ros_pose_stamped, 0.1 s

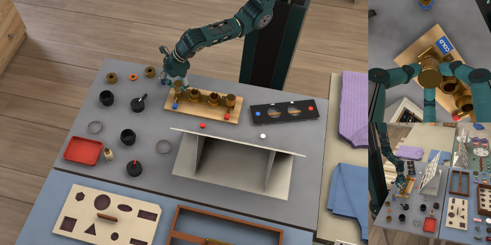R 382 -233 97, 0 0 -100, -53 85 1, 30, tips 0 -22 152, 20 12 152, -20 12 152. Base. Camera 1197 227 1321, -46 -25 -85, -43 90 -3
pose: {position: {x: 0.3821, y: -0.2330, z: 0.0975}, orientation: {x: 0.277, y: -0.961, z: -0.002, w: 0.001}}
gripper: {position: 0.0297}
thumb: {thumb_x: 0.0000, thumb_y: -0.0224, thumb_z: 0.1519}
index: {index_x: 0.0205, index_y: 0.0118, index_z: 0.1519}
middle: {middle_x: -0.0203, middle_y: 0.0117, middle_z: 0.1518}
base: {forward: 0.0000, left: 0.0000, turn_left: 0.000}

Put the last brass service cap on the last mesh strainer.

pose: {position: {x: 0.3821, y: -0.2331, z: 0.0933}, orientation: {x: 0.277, y: -0.961, z: -0.002, w: 0.001}}
gripper: {position: 0.0148}
thumb: {thumb_x: 0.0000, thumb_y: -0.0115, thumb_z: 0.1474}
index: {index_x: 0.0065, index_y: 0.0008, index_z: 0.1449}
middle: {middle_x: -0.0063, middle_y: 0.0017, middle_z: 0.1448}
